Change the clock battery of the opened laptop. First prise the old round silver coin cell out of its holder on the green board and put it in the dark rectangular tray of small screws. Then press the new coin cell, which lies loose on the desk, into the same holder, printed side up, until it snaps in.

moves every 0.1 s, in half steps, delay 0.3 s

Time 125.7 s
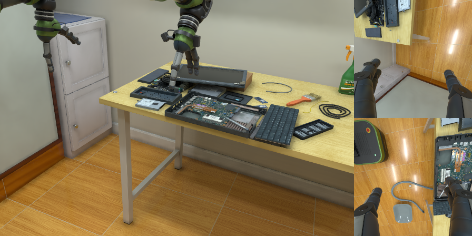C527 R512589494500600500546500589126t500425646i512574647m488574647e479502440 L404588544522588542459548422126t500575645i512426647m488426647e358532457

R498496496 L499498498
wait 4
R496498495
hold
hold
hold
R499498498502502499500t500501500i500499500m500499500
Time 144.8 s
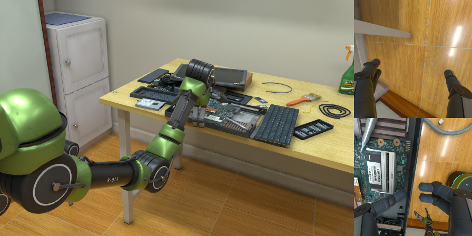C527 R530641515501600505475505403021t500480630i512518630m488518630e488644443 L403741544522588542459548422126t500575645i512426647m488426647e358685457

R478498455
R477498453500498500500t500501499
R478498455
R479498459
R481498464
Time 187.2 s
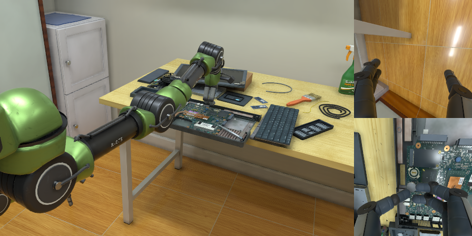C527 R543634547502600507468507405005t500487630i512513630m488505628e491601456 L403741544522588542459548422126t500575645i512426647m488426647e358685457

hold
R500500496
Rt500506496i500493497
hold
hold
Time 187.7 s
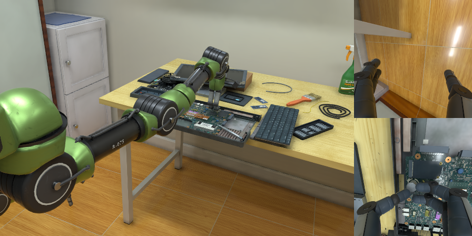C527 R547637546502600507468507405005t500487630i512513630m488505628e493603455 L403741544522588542459548422126t500575645i512426647m488426647e358685457

hold
hold
R497498497
R495498498
hold
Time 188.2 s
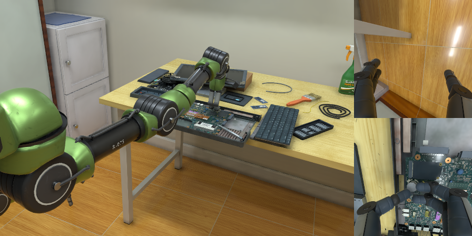C527 R547637545502600507468508405005t500487630i512514631m488505628e493603455 L403741544522588542459548422126t500575645i512426647m488426647e358685457

R495498498
hold
hold
hold
R498500496
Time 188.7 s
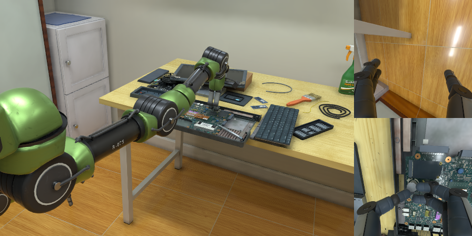C527 R546637546503600507468508405005t500487630i512514631m488505628e493603455 L403741544522588542459548422126t500575645i512426647m488426647e358685457

R498504494500502500500
R497506493
R498508494
R498506496
R498506496
R498504496
R498504496
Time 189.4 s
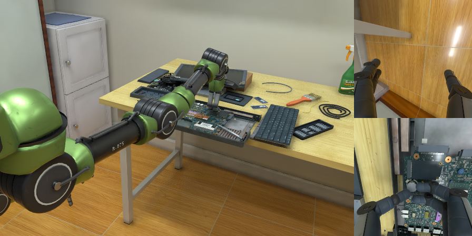C527 R546639545503600507468508406005t500487630i512514631m488505628e492605454 L403741544522588542459548422126t500575645i512426647m488426647e358685457

R497504497
hold
R497502497
R497504497
R497498497
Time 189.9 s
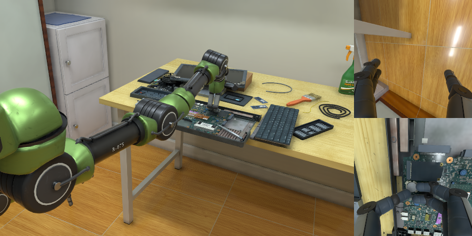C527 R546640545503600507468508406005t500487630i512514631m488505628e493606454 L403741544522588542459548422126t500575645i512426647m488426647e358685457

hold
hold
hold
hold
hold
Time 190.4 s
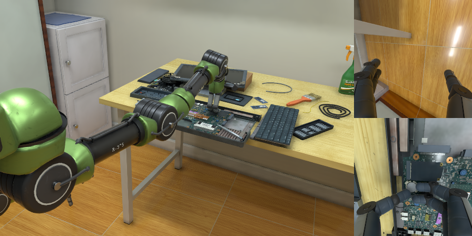C527 R546640545503600507468507406005t500487630i512513631m488505628e492606454 L403742544522588542459548422126t500575645i512426647m488426647e358685457

hold
R501498497
hold
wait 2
R498500496
hold
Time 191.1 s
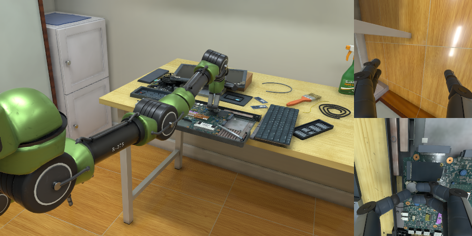C527 R546640545502600507468507406005t500487630i512514631m488505628e493606454 L403741544522588542459548422126t500575645i512426647m488426647e358685457

hold
R497502497
hold
hold
R498498496
hold
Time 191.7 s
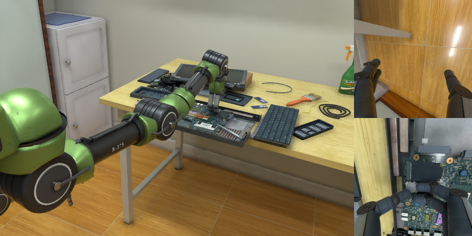C527 R547640545503600507468508406005t500487630i512514631m488505628e493606454 L403741544522588542459548422126t500575645i512426647m488426647e358685457

hold
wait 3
Rt500504498i500495498
R497498497t500501500i500499500
Rt500499500i500501500m500501500
Rt500497500i500503500m500503500
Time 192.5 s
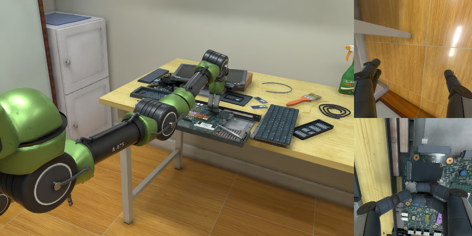C527 R547640545503600507468507406005t500487630i512514631m488505628e493606454 L403741544522588542459548422126t500575645i512426647m488426647e358685457

hold
hold
Ri500502500
Ri500499500m500505501
R499496498m500505501
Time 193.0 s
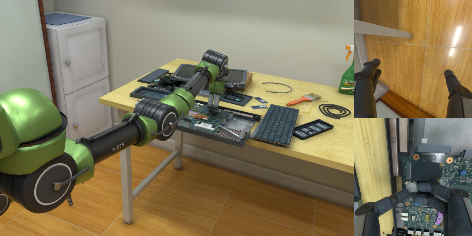C527 R546640545502600507468507406010t500484630i512516631m488507628e493606454 L403741544522588542459548422126t500575645i512426647m488426647e358685457

R499490498i500498500m500505501
R500486494498500501500m500503501
R501488482494498502500
R504492473493498503500
R504496477
R501500487496500502500
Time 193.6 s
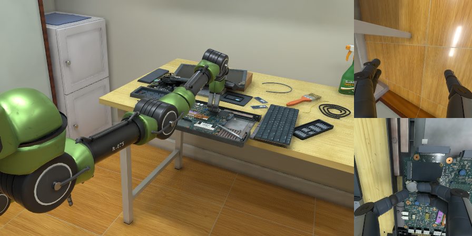C527 R547639545502600507468507406013t500484630i512515631m488513630e493605454 L403741544522588542459548422126t500575645i512426647m488426647e358685457

hold
hold
hold
hold
hold
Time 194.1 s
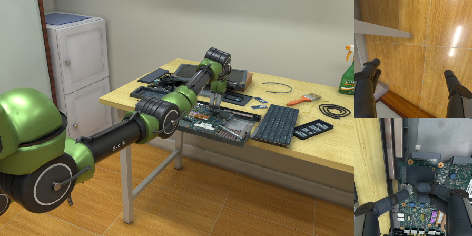C527 R547639542501600503468503405013t500484630i512514631m488513630e494604454 L403741544522588542459548422126t500575645i512426647m488426647e358685457

R498500496
R498502496
R498504496
R497504497
hold
R497502497
R497504497
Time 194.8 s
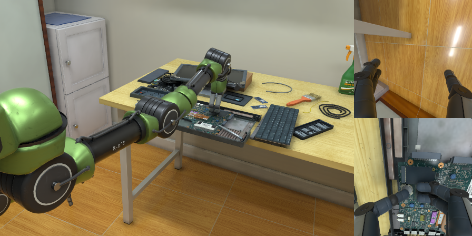C527 R547639542501600503468503405013t500484630i512514631m488513630e494604454 L403741544522588542459548422126t500575645i512426647m488426647e358685457

Rt500501500
R498506496
R498506496
R498508496
R498498496
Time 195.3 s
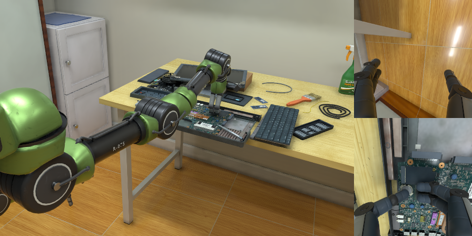C527 R547640542501600503468503405012t500485629i512514631m488513630e494605454 L403741544522588542459548422126t500575645i512426647m488426647e358685457

hold
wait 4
R497492497
R497482497
R497472497t500499500
R498468496
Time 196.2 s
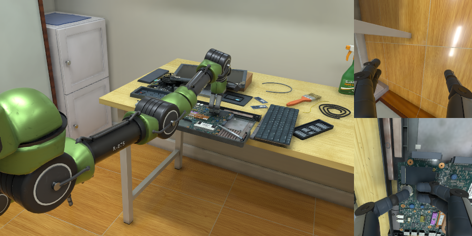C527 R547640542501600503468503405012t500485629i512514631m488513630e494604454 L403741544522588542459548422126t500575645i512426647m488426647e358685457

R498472496
R498480496
hold
R497492497
hold
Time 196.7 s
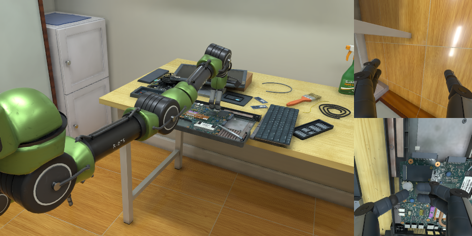C527 R547634542501600503468503405013t500484629i512514631m488513630e494600454 L403741544522588542459548422126t500575645i512426647m488426647e358685457

hold
hold
R488488477t500496500i500504500m500505501
R476478456502500499500t500488500i500513500m500514501
R462476438506500500500t500485500i500516500m500516501
R450482430510498498500i500512500
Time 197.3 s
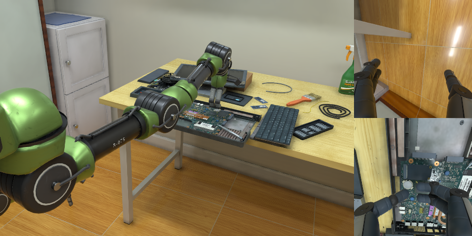C527 R547634542501600503468503405013t500484629i512514631m488513630e494600454 L403741544522588542459548422126t500575645i512426647m488426647e358685457

R441486424514496497500
R429490414519496494500
R421492405523496493500
R413494397525496492500
R411498398526496494500
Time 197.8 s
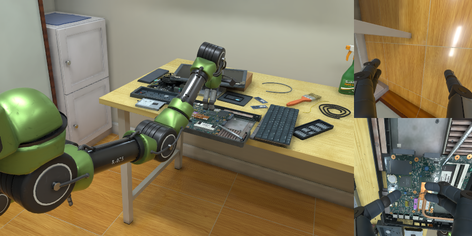C527 R540630531502600509469509405043t500469630i512530631m488529631e492624450 L403741544522588542459548422126t500575645i512426647m488426647e358685457

R415508403524494495500
R424522414522494495500
R449538443514496497500
R474550472
R491548493
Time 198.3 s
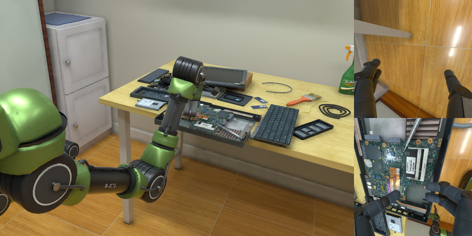C527 R523629511508596527473529408045t500469630i512530631m488530631e485651439 L403741544522588542459548422126t500575645i512426647m488426647e358685457

R499540503
R505522511
R509510518
R511502521
R512500525
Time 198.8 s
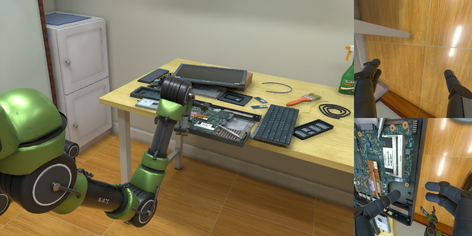C527 R517639505509594533475535410045t500469630i512530631m488530631e479664431 L403741544522588542459548422126t500575645i512426647m488426647e358685457

R515498531
R519496536
R520498539m500500499
R521498541
R522498543i500498499
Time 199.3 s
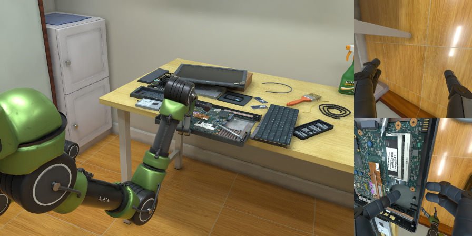C527 R519639510509594533475534409045t500469630i512532631m488530631e480661433 L403741544522588542459548422126t500575645i512426647m488426647e358685457

R521498541
R517498536
R514498529i500498499
R510498520
R508498514i500498499
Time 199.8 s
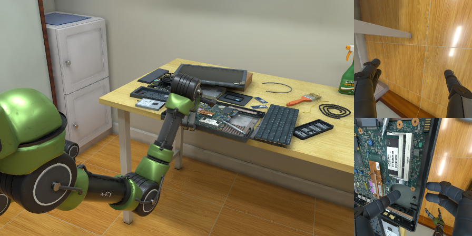C527 R524639519509594533475534409045t500469630i512532631m488530630e482656437 L403741544522588542459548422126t500575645i512426647m488426647e358685457

hold
Ri500497499
hold
Ri500497500
hold
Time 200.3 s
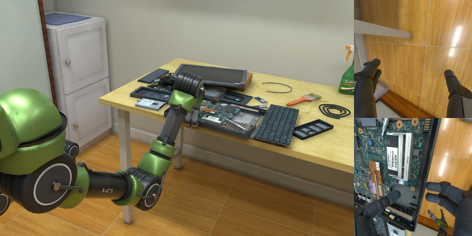C527 R526640523509594533475534409045t500469630i512531630m488530630e483654438 L403741544522588542459548422126t500575645i512426647m488426647e358685457

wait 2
R494476490t500494506i500503506m500506506
R488452477t500488514i500512516m500513515
R482420466t500490513
R478402457t500493508i500508508
R470400441
R464412428
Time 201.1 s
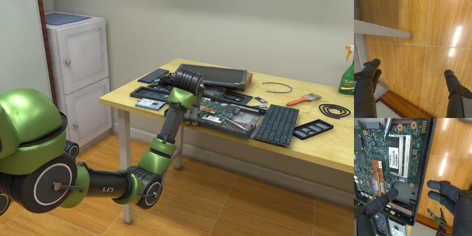C527 R525633520509594533475535410066t500458641i512541644m488542643e484652439 L403741544522588542459548422126t500575645i512426647m488426647e358685457

R468436431499498498500
R479460454
hold
hold
hold
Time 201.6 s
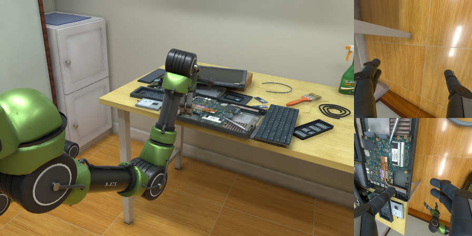C527 R519617509510594534476535410070t500456644i512543646m488543645e486648441 L403741544522588542459548422126t500575645i512426647m488426647e358685457

hold
hold
hold
hold
R500500500
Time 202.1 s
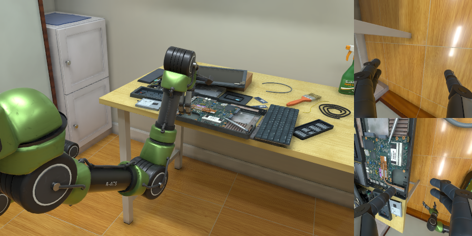C527 R518616507510594533476535409070t500456644i512543646m488543645e487647442 L403741544522588542459548422126t500575645i512426647m488426647e358685457

hold
hold
hold
hold
hold
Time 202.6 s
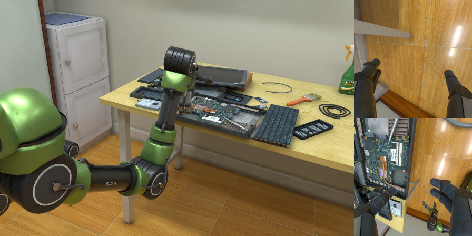C527 R518616508510594533476535409070t500456644i512543646m488543645e487647442 L403741544522588542459548422126t500575645i512426647m488426647e358685457

done
